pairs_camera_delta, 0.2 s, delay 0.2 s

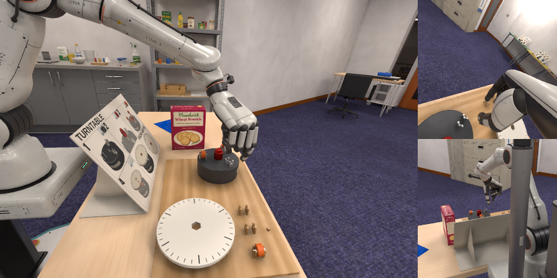R 88 42 616, -5 89 45, 72 34 -60, 19, tips 21 38 177, 21 96 178, 9 61 105, -14 57 94, -30 55 85. Base. Camera 1208, 5 -89 -45

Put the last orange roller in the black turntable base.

position x=+12 y=+30 z=-52 rotation rx=-0.7 ry=+7.7 rz=+3.5 thumb thumb_x=+0 thumb_y=+0 thumb_z=+0 index index_x=-1 index_y=-1 index_z=+0 middle middle_x=+0 middle_y=+0 middle_z=+0 ring ring_x=+0 ring_y=+0 ring_z=-1 little little_x=+0 little_y=+0 little_z=+0 | base forward=+0 left=+0 turn_left=+0.0
